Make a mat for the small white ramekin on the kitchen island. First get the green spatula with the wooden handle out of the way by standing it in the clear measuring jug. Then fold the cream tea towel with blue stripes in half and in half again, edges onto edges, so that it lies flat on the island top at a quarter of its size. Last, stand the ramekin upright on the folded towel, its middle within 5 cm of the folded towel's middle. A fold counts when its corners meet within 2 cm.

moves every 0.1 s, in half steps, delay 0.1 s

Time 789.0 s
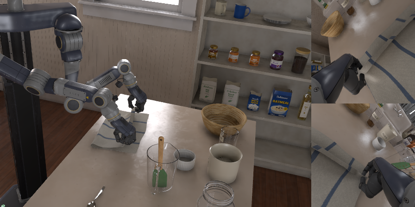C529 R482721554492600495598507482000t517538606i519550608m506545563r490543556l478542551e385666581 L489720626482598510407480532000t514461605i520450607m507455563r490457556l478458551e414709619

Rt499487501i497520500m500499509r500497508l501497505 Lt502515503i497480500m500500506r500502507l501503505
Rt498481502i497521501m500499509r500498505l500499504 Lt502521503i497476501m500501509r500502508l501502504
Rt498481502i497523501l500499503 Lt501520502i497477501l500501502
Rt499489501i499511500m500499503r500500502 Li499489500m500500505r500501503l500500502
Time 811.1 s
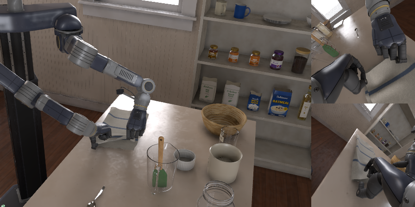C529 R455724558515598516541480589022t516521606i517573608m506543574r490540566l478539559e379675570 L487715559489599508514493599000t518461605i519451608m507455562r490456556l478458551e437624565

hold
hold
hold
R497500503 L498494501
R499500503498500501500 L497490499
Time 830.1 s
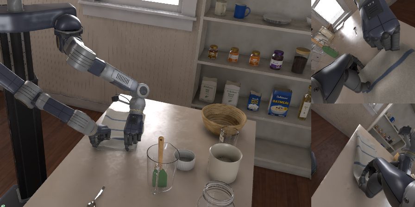C529 R455724556512599508542488590000t518538606i520550607m506545563r490543556l478542551e379675570 L487723559500600502514498599030t515485624i515423625m507457574r490460566l478461560e436627564

L499506509t500496500i500505500
L499506509t500496500i501505500
L499506509t500496500
L499506509t499496500i500506500
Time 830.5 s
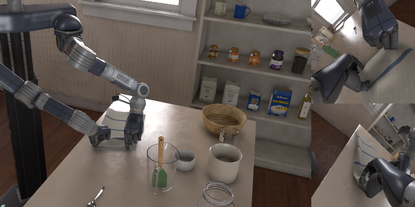C529 R455724556512599508542488590000t518538606i520550607m506545563r490543556l478542551e379675570 L487723560500600501514499599025t515481624i515426626m507457574r490460566l478461560e436628564

L497506510
L497506510t500496500i500506500
L499506509t500496500i501508499
L499506511t500496500i501508499
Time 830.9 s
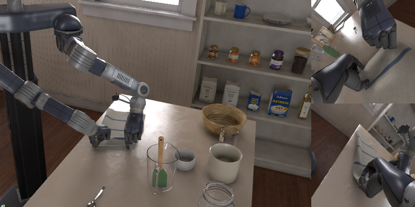C529 R455724556512599508542488590000t518538606i520550607m506545563r490543556l478542551e379675570 L487723561500600501514499599021t515478624i514427626m507457574r490460566l478461560e437628564

Lt500496500i501508499
Rt503524483 L499506509t500497500
L499506509t500497500i500505500
R498500501 L498506507t500497500i500504500
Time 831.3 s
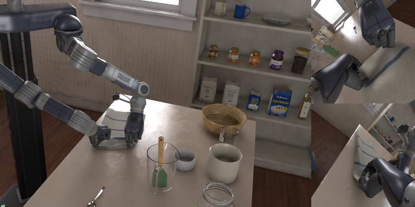C529 R455724556512599507542488590000t518538607i520550607m506545563r490543556l478542551e379675570 L487723562500600501514499599012t515473624i515435625m507457574r490460566l478461560e437628565

Rt504524483 L499506509i500505500
L498506511t500497501i501506500
Lt500497501i501506500
Lt500496500i501508499
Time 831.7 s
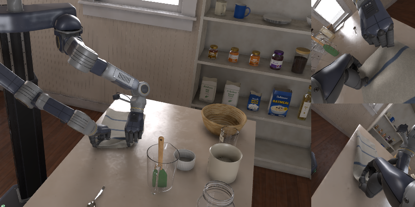C529 R455724556512599508542488590000t518538607i519550608m506545563r490543556l478542551e379675570 L487723563500600501514499599008t515470624i515436626m507457574r490460566l478461560e438628565

Lt500495500i501508499
Lt500495500i501508500
L499506503t500494500i500503499
Lt502482494i503520493m500500499r500500499l501500499
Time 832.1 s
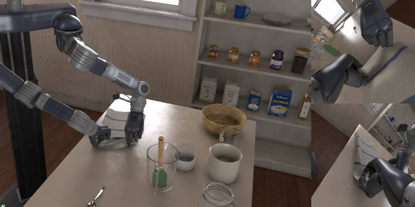C529 R455724556512599507542488590000t518538607i519550608m506545563r490543556l478542551e379675570 L487722563500600501514499599003t515467625i516441627m507457574r490460566l478461560e438628565

Lt504466485i507535483m500500497r500500497l501500497
Lt506457475i510544472
L498506505t506460477m500500497r500500497l501500497
Li509540473m500500497r500500497l501499497
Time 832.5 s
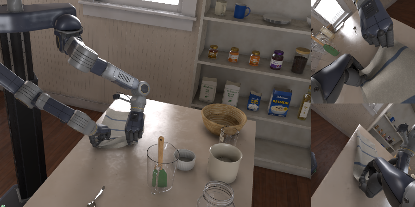C529 R455724556512599508542488590000t518538607i519550608m506545563r490543556l478542551e379675570 L487722563500600501514499599000t514461624i516447626m507457572r490460564l479461557e438628565

Lm500500497
Li509541473m500500497r500500497l500500498
Lm500500497l500500498
R499492503 L498500505m500500497r500499497l500500498
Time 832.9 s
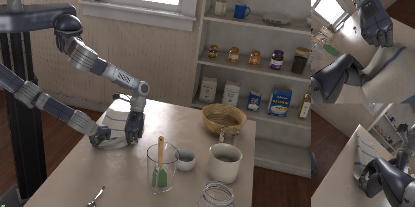C529 R455724556512599508542488590000t518538607i519550608m506545563r490543556l478542551e379675570 L487722563500600501514499599000t514460623i517446626m507457567r490460560l479460554e437628565

R500484506 L498490507m500500497l500499498
R500472513 L500474506t507463478r500499498
R499462515 L498460507m500499498r500499498l500499499
R498466513 L496460508l500499499e497472503
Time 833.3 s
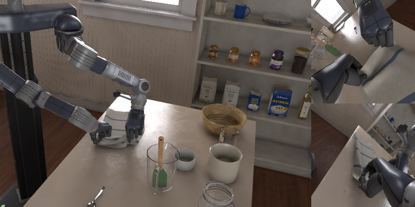C529 R456720557511599508542488590000t518538607i519550608m506545563r490543556l478542551e380675571 L488719564500600502514498599000t514459623i517447626m507457564r490459557l479460552e437627565

R498474511 L498470505m500499499r499499499e499480503
R498484507 L499482503m500499499r499498499
hold
R498498501
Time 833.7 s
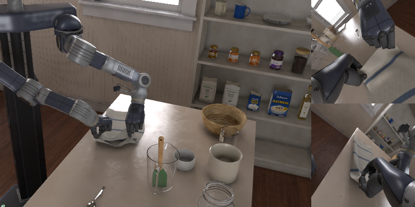C529 R456715559512599507542488590000t518538607i519550608m506545563r490543556l478542551e380674573 L488713565500600502514498599000t514459623i517447626m507455563r490457556l478459551e436622565

hold
hold
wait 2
R497492510 L498494507
R498484518498500501500 L499488515498500501500
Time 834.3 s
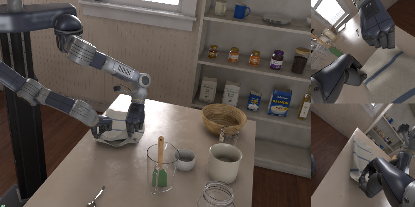C529 R456715559512599508542488590000t518538607i519550608m506545563r490543556l478542551e381674573 L488713565500600502514498599000t514459623i517447626m507455563r490457556l478459551e436622565

R499472534496500501500e505496528 L501480527
R500462549496500501500e505496539 L502474537496500499500
R500458561494498500500e504498543 L502470544494498500500
R501460565494498500500 L502472548492498501500
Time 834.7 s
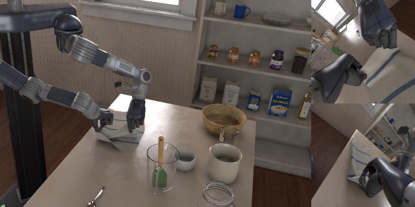C529 R456709566511599506542490590000t518538607i519550608m506545563r490543556l478542551e381674580 L488710570500600500514500599000t514459623i517447626m507455563r490457556l478459551e438620566

R502466567494500500500 L503476552492500501500
R503472569492500501500 L503480552492500503500e539494522
R501478571492498501500 L504484554492500503500i509541473e543494526
R502484573490498501500 L504488556490500501500e545504527
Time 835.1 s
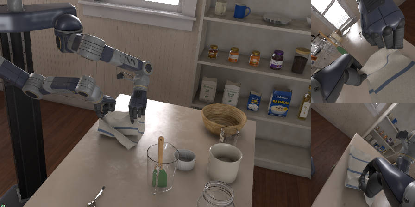C529 R457702581511599500542496591000t518538607i519550608m506545563r490543556l478542551e380675590 L489704581499600494513507599000t514459623i517447626m507455563r490457556l478459551e445618571

R501500571488500502500 L504498554487500500500e548510530
R501510565488498502500 L502506550488498502500e549518532
R499512547492498501500 L502508537491498503500e539516527
R498508530494500500500 L500506523494500500500e525510519
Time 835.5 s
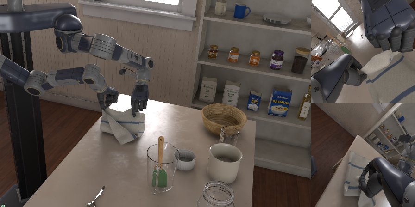C529 R458701596509599491541504591000t518538607i519550608m506545563r490543556l478542551e379675598 L490704593499599485512515598000t514459623i517447626m507455562r490457556l478459551e456620578

R498504513
hold
hold
hold
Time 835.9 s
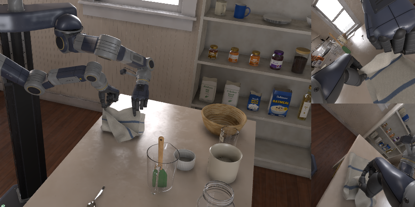C529 R458702600509599488541507591000t518538607i519550608m506545563r490543556l478542551e377676600 L491705596498598482512518598000t514459623i517447626m507455562r490457556l478459551e459621580

L499498503
hold
L499498503
L499500503
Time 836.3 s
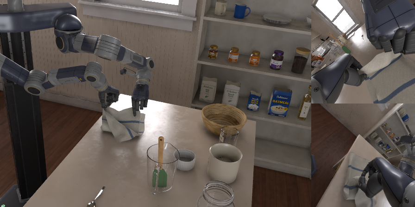C529 R458702600509599488541507591000t518538607i519550608m506545563r490543556l478542551e378676600 L491705596498598482512518598000t514459623i517447626m507455562r490457556l478459551e459621580

hold
hold
hold
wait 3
Le506482511
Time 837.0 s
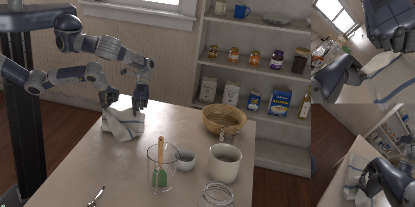C529 R458702600509599488541507591000t518538607i519550608m506545563r490543556l478542551e378676600 L491705596498598482512518598000t514459623i517447626m507455562r490457556l478459551e459621580

Le513460525
Le515452533
Le515452537
R496502506498498501500 L497498503498500501500
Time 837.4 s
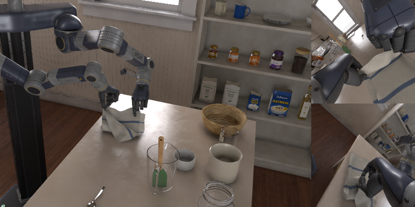C529 R458702600509599488541507591000t518538607i519550608m506545563r490543556l478542551e378676600 L491705596498598482512518598000t514459623i517447626m507455562r490457556l478459551e461614585

R498504511492498501500 L498500507492500501500
R500508523484498501500 L499506515484498501500
R500514538475498502500 L500512525476498504500
R502520548470496504500 L500516532470498504500
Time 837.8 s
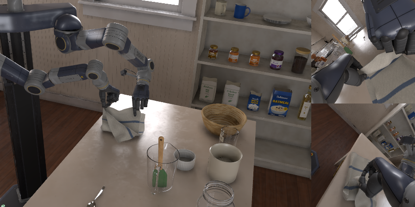C529 R458704603508598480539515591000t518538607i519550608m506545563r490543556l478542551e377676601 L491706598498596474511527596000t514459623i517447626m507455562r490457556l478459551e466613591

R502522550468496505500 L499520534467496503500
R502524548467496503500 L498522532465498503500
R501528546465496503500 L498522532466498505500e546556584
R500530544467496503500 L499524534468498505500e537550589
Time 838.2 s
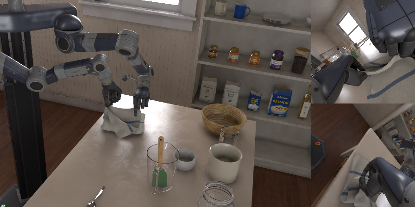C529 R459710613506590456536539585000t518538607i519550608m506545563r490543556l478542551e377674606 L492710604496586450509550586000t514459623i517447625m507455562r490457556l478459551e477624605

R499530540469496502500 L499524534469498502500
R498524532475496502500i506478480 L499520528473498503500
R500512519484498501500t503522484 L500512519482498502500
R497508510492500501500 L497506510492498501500e504514530
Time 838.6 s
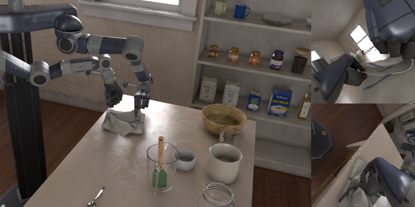C529 R460715620506578438532557575000t518541606i519549608m506545563r490543556l478542551e378670611 L492715610495573432506568573000t514459623i517448625m507455562r490457556l478459551e483635622

Rt501510494i502491493 Le502504512
Ri502492494m500500502r500499502l500499502
Rt501512493i502491492m500500503r500499503
Rt502515490i503487489m500500501r500500501l500500501
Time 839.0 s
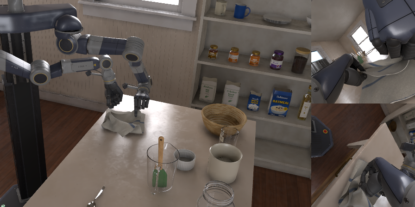C529 R460716621506577436532559574000t518540606i519550608m506545564r490542557l478541552e378668611 L492715611495572431505569572000t514459623i517448625m507455562r490457556l478459551e483637625

Rt502514491i503488490m500500497r500501498l500501498
Rt501510493i502491492m500500497
Rt500505496i501496496m500501497r500501498l500501498 L496500499
Rt500499499i501500499m500501497r500501498l500501498
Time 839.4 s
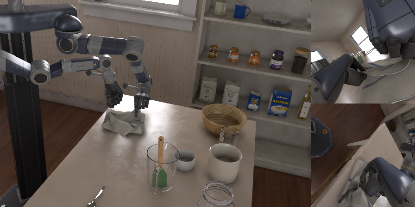C529 R460716621506577436532559574000t518541605i519550607m506545562r490543556l478542550e379668611 L492715611495572431505569572000t514459623i517448625m507455562r490457556l478459551e483637625

Rt499498500i500501500m500501500r500500499l501500500
Rm500499504r500499502l501499502
Rm500499506r500498504l501498504
Rt501506497i501495496m500499505r500499504l501498504
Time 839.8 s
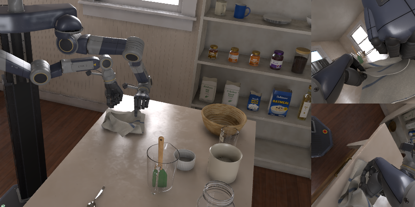C529 R460716621506577436532559574000t517539605i519552608m506545563r490543556l478542551e379668611 L492716611495572431505569572000t514459623i517448625m507455562r490457556l478459551e483637625

R496500501t502514491i503487490 L499498503
R496502508t504520485i505482484m500500499r500501500l500501500 L499498509
R497504516t503514490i504486490m500500497r500501497l500501498 L498500520e503500527
R498506524t502510493i503490493 L500502530e504500541
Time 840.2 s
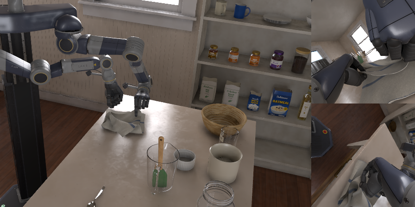C529 R460716622506577436532559574000t517541604i519551606m507544566r490542559l478541553e379668611 L492716612495572431505569572000t514459623i517448625m507455562r490457556l478459551e483637625

R496508527t501505496i502495496m500500497l500501498 L500502536e503506539
R495510523t501500499i501499499m500501497r500501498l500501498 L500500532e502508529
R495506516t500497501i500502501r500501498l500501498 L499498522e501506521
Ri498503502m500500501r499500500l501500500 L497498510e500502513
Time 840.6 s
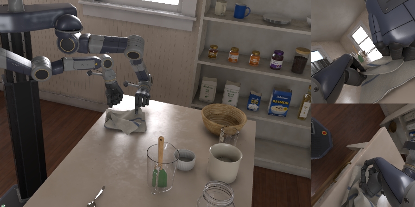C529 R460719627506577436532559574000t518540604i522551606m507545562r490543556l478542550e379665613 L492716619495572431505569572000t514459623i517448625m507455562r490457556l478459551e483638632

Rm500499504r500499503l501499502 Le500504506
Rt501509495i501492494m500499505r500498504l501498504
Rt503518489i503484488r500499502l500499502 L498498501
Rt503520487i505482486m500501500r500500499
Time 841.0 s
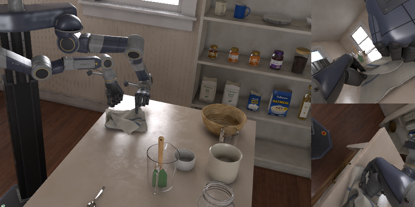C529 R460719627506577436532559574000t518540604i519551606m507544566r490542559l479541553e379664613 L492716619495572431505569572000t514459623i517448625m507455562r490457556l478459551e483638634

Rt502514490i504487490m500500497r500501497l500501498
Rt502510494i503490494m500500497 L498496501
Rt501505497i502495497m500500497r500501498l500501498
Rt500500499i501499499m500501497r500501498l500501498
Rt500497501i500502501
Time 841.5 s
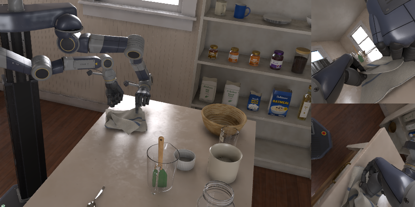C529 R460719628506577436532559574000t518541604i520551606m507544563r490543556l478542551e379664613 L493716619495572431505569572000t514459623i517448625m507455562r490457556l478459551e484638634

Rm500500502r500500501l501500501
R496498499t500498501m500499504r500499503l501499503
R495494498503500501500t501509495i501491494m500499505r500498504l501498504 L497494499
R495490498509500501500t502517489i503484488r500499502l500499502 L497486499500496500500
